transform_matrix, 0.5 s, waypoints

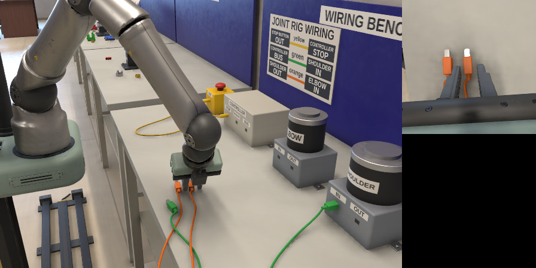R 383 -296 21, 6 51 -86, 99 -11 0, 25. Base. Camera 129 -1089 524, 30 86 -40, 94 -33 -1
matrix: 0.097 0.994 0.058 0.383 0.852 -0.113 0.511 -0.296 0.515 0.000 -0.857 0.021; gripper: 0.025
base: 0.000 0.000 0.000

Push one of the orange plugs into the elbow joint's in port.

matrix: 0.097 0.994 0.059 0.383 0.853 -0.114 0.510 -0.295 0.513 0.001 -0.858 0.019; gripper: 0.000
